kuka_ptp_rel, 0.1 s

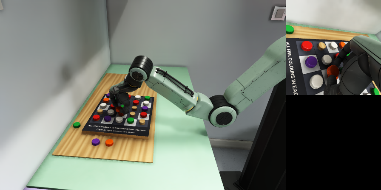R joints 33 30 95 -28 -98 40, 563 -418 57, 1 0 -100, 11 -99 0, 13, tips 22 33 129, 23 78 130, 8 53 80, -13 50 71. Torso joints 539. Base. Camera 850 240 527, -46 -75 -48, -85 52 1

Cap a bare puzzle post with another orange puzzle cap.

PTP_REL {A1 1.53, A2 -1.59, A3 2.60, A4 0.66, A5 -0.35, A6 -1.58}
GRIP(10.2)
